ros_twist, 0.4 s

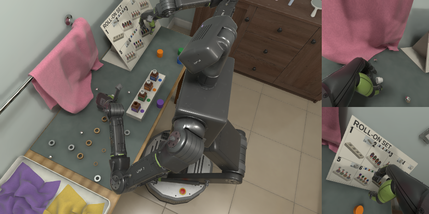R 351 -426 982, 0 1 -100, 91 -42 -1, 33, tips 15 23 124, 23 71 125, 6 71 125, -10 41 66, -21 39 60. L 446 -65 820, -5 -61 -79, -100 8 0, 23, tips 15 -20 125, 15 -73 126, 6 -43 74, -10 -40 66, -22 -39 59. Base. Camera 95 491 1836, 7 -49 -87, -97 -25 6

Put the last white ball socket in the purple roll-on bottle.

right_twist: {linear: {x: 0.000, y: 0.000, z: 0.000}, angular: {x: 0.00, y: 0.00, z: 0.00}}
right_gripper: {position: 0.033}
right_thumb: {thumb_x: 0.000, thumb_y: 0.000, thumb_z: 0.000}
right_index: {index_x: 0.000, index_y: 0.000, index_z: 0.000}
right_middle: {middle_x: 0.000, middle_y: 0.000, middle_z: 0.000}
right_ring: {ring_x: 0.000, ring_y: 0.000, ring_z: 0.000}
right_little: {little_x: 0.000, little_y: 0.000, little_z: 0.000}
left_twist: {linear: {x: -0.003, y: -0.010, z: -0.021}, angular: {x: 0.00, y: 0.00, z: 0.02}}
left_gripper: {position: 0.023}
left_thumb: {thumb_x: 0.000, thumb_y: 0.000, thumb_z: 0.000}
left_index: {index_x: 0.000, index_y: 0.000, index_z: 0.000}
left_middle: {middle_x: 0.000, middle_y: 0.000, middle_z: 0.000}
left_ring: {ring_x: 0.000, ring_y: 0.000, ring_z: 0.000}
left_little: {little_x: 0.000, little_y: 0.000, little_z: 0.000}
cmd_vel: {linear: {x: 0.000, y: 0.000}, angular: {z: 0.000}}
